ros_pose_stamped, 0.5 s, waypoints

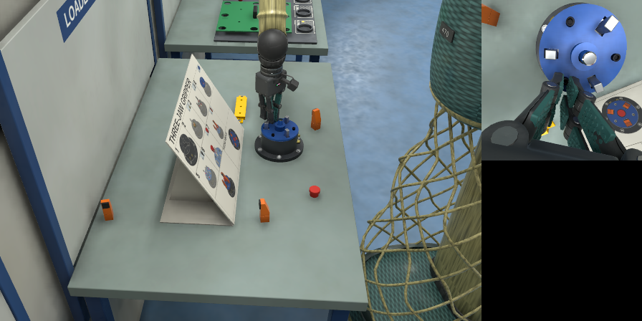R 553 -249 87, 0 0 -100, 82 58 0, 8. Base. Camera 821 990 944, -11 -77 -63, -99 15 0
pose: {position: {x: 0.5529, y: -0.2490, z: 0.0870}, orientation: {x: 0.460, y: 0.888, z: -0.001, w: 0.001}}
gripper: {position: 0.0080}
base: {forward: 0.0000, left: 0.0000, turn_left: 0.000}

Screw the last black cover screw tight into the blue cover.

pose: {position: {x: 0.5450, y: -0.2521, z: 0.0867}, orientation: {x: 0.681, y: 0.732, z: -0.004, w: 0.000}}
gripper: {position: 0.0000}
